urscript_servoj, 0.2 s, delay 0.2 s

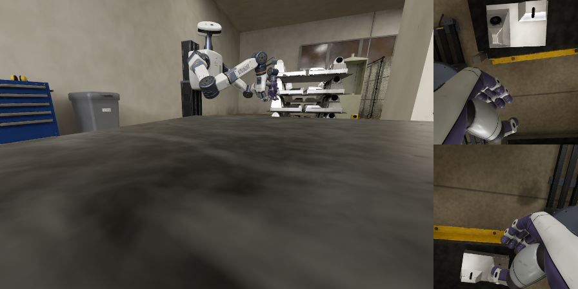R joints 42 38 -27 104 -116 105 -21, 565 -205 792, 42 70 -58, -30 -50 -81, 39, tips 15 20 124, 21 74 125, 4 74 126, -12 74 122, -27 77 110. L joints 44 40 -30 103 65 -103 160, 568 204 791, 42 -69 -59, 30 -50 81, 24, tips 15 -27 124, 21 -66 126, 4 -67 125, -12 -67 122, -28 -69 109. Torso joints 526. Base. Camera 731 -1376 767, -40 89 -24, 91 41 0
servoj([0.7307, 0.6664, -0.4687, 1.8159, -2.0328, 1.8379, -0.3620]) # right
rq_move(152) # right
set_thumb([0.015, 0.020, 0.124]) # right
set_index([0.021, 0.074, 0.125]) # right
set_middle([0.004, 0.074, 0.126]) # right
set_ring([-0.012, 0.074, 0.122]) # right
set_little([-0.027, 0.077, 0.110]) # right
servoj([0.7600, 0.6968, -0.5247, 1.8050, 1.1377, -1.7962, 2.7911]) # left
rq_move(191) # left
set_thumb([0.015, -0.027, 0.124]) # left
set_index([0.021, -0.066, 0.126]) # left
set_middle([0.004, -0.067, 0.125]) # left
set_ring([-0.012, -0.067, 0.122]) # left
set_little([-0.028, -0.069, 0.109]) # left
set_torso([0.526])
set_base([0.000, 0.000, 0.0000])

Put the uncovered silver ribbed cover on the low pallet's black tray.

servoj([0.7301, 0.6672, -0.4678, 1.8158, -2.0319, 1.8374, -0.3628]) # right
set_index([0.021, 0.073, 0.125]) # right
set_middle([0.004, 0.073, 0.126]) # right
servoj([0.7608, 0.6963, -0.5253, 1.8061, 1.1371, -1.7972, 2.7926]) # left
rq_move(190) # left
set_thumb([0.015, -0.027, 0.125]) # left
set_ring([-0.012, -0.068, 0.122]) # left
set_base([0.001, -0.123, -0.0303])
